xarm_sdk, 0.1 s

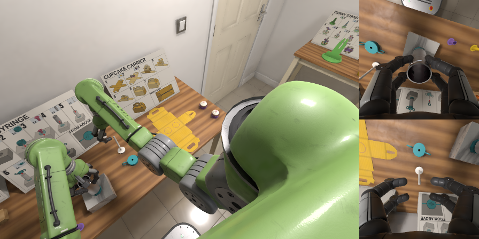R 597 -115 185, 0 0 -100, -16 99 0, 42, tips 18 -29 131, 18 29 130, -18 29 131, -18 -29 131. L 485 71 154, 0 0 -100, -21 98 0, 21, tips 20 18 145, 18 -19 145, -18 -18 145, -18 19 145. Base. Camera 90 -51 820, 46 -42 -79, -67 -74 0
right.set_servo_cartesian([596.7, -114.8, 185.3, 179.9, 0.2, -170.5])
right.set_gripper_position(285)
right.move_thumb(18.4, -29.2, 130.8)
right.move_index(18.4, 29.1, 130.4)
right.move_middle(-18.4, 28.8, 130.5)
right.move_ring(-18.4, -28.9, 130.6)
left.set_servo_cartesian([485.1, 71.3, 153.7, -179.8, 0.0, -167.6])
left.set_gripper_position(144)
left.move_thumb(19.7, 18.3, 144.6)
left.move_index(18.4, -19.1, 145.2)
left.move_middle(-18.4, -18.2, 144.7)
left.move_ring(-18.4, 19.1, 145.2)
base.move(0.0, 0.0, 0.0)

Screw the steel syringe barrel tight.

right.set_servo_cartesian([596.9, -114.7, 185.2, 179.9, 0.2, -170.4])
right.move_thumb(18.4, -29.3, 130.8)
right.move_index(18.4, 29.3, 130.4)
right.move_middle(-18.4, 28.9, 130.5)
right.move_ring(-18.4, -29.4, 130.5)
left.set_servo_cartesian([484.8, 72.5, 154.0, -179.8, 0.0, -196.1])
left.set_gripper_position(47)
left.move_thumb(18.3, -9.1, 130.4)
left.move_index(18.4, 21.3, 120.8)
left.move_middle(-18.4, 20.8, 121.3)
left.move_ring(-18.4, -21.6, 121.2)
base.move(0.0, 0.2, 0.0)
